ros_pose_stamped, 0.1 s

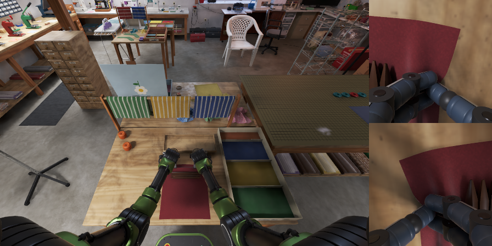R 557 -79 19, -4 0 -100, -100 1 4, 0, tips 0 -4 146, 12 3 147, -12 2 147. L 560 70 18, -4 0 -100, 100 0 -4, 0, tips 0 4 146, 12 -2 147, -12 -2 147. Base. Head 0 48. Camera 113 0 940, 67 0 -74, 0 -100 0
right_pose: {position: {x: 0.5574, y: -0.0792, z: 0.0190}, orientation: {x: 0.705, y: -0.709, z: -0.014, w: 0.011}}
right_gripper: {position: 0.0000}
right_thumb: {thumb_x: 0.0000, thumb_y: -0.0037, thumb_z: 0.1456}
right_index: {index_x: 0.0115, index_y: 0.0031, index_z: 0.1466}
right_middle: {middle_x: -0.0115, middle_y: 0.0024, middle_z: 0.1473}
left_pose: {position: {x: 0.5601, y: 0.0701, z: 0.0183}, orientation: {x: -0.708, y: -0.706, z: 0.013, w: 0.013}}
left_gripper: {position: 0.0000}
left_thumb: {thumb_x: 0.0000, thumb_y: 0.0043, thumb_z: 0.1456}
left_index: {index_x: 0.0115, index_y: -0.0019, index_z: 0.1473}
left_middle: {middle_x: -0.0115, middle_y: -0.0020, middle_z: 0.1472}
base: {forward: 0.0000, left: 0.0000, turn_left: 0.000}
head: {pan: -0.001, tilt: 0.837}

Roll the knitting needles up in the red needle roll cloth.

right_pose: {position: {x: 0.5544, y: -0.0782, z: 0.0291}, orientation: {x: 0.705, y: -0.709, z: -0.013, w: 0.011}}
right_gripper: {position: 0.0002}
right_thumb: {thumb_x: 0.0000, thumb_y: 0.0050, thumb_z: 0.1414}
right_index: {index_x: 0.0115, index_y: -0.0033, index_z: 0.1439}
right_middle: {middle_x: -0.0115, middle_y: -0.0055, middle_z: 0.1439}
left_pose: {position: {x: 0.5572, y: 0.0700, z: 0.0274}, orientation: {x: -0.708, y: -0.706, z: 0.013, w: 0.012}}
left_gripper: {position: 0.0001}
left_thumb: {thumb_x: 0.0000, thumb_y: -0.0048, thumb_z: 0.1414}
left_index: {index_x: 0.0115, index_y: 0.0057, index_z: 0.1439}
left_middle: {middle_x: -0.0115, middle_y: 0.0057, middle_z: 0.1439}
base: {forward: 0.0002, left: 0.0000, turn_left: 0.000}
head: {pan: -0.004, tilt: 0.837}
